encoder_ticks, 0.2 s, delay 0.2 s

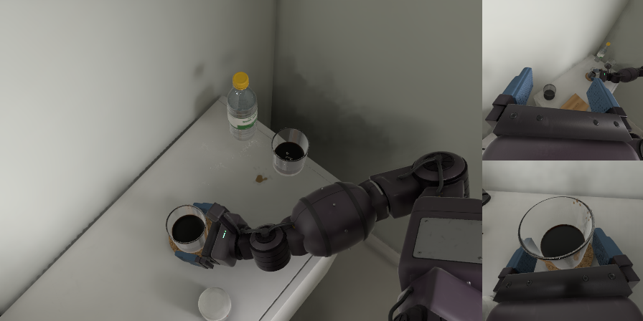R joints 39 67 -39 132 -7 -45 -110, 618 -196 48, 86 36 -36, 39 -92 1, 94. L joints 40 87 28 118 -68 54 -5, 607 317 465, 64 -71 -28, -75 -67 0, 94. Torso joints 130. Camera 325 -50 1067, 29 -30 -91, -76 -65 -3
2493,2812,1602,3552,1969,1537,795,94,2504,3034,2371,3386,1273,2666,1997,94,130

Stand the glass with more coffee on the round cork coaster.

2467,2828,1622,3573,1965,1544,797,94,2504,3034,2372,3387,1272,2666,1998,94,130
